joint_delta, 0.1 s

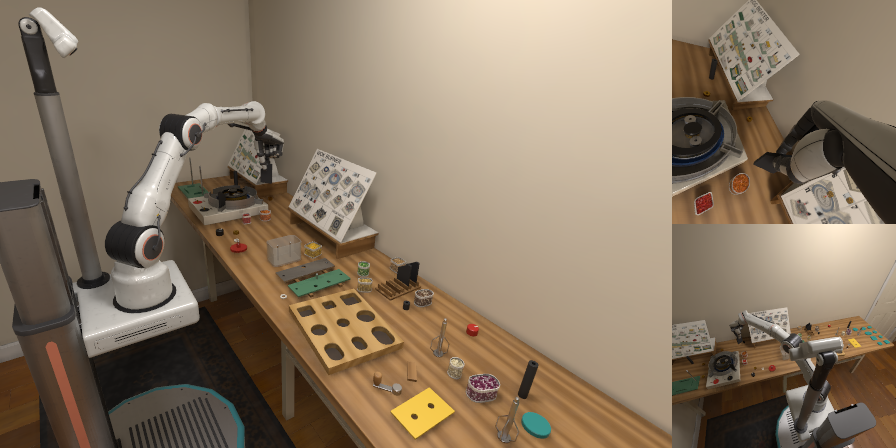R joints -36 35 60 -15 54 -15, 686 464 264, 3 2 -100, 80 60 3, 0, tips 22 55 176, 23 77 179, 9 64 89, -15 61 79, -31 59 72. Torso joints 530. Base. Camera -27 -1089 748, 53 74 -41, 82 -57 5

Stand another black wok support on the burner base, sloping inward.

R465555416488529504500t504530487i506469486m500500500r500501500l501500500 B500500500
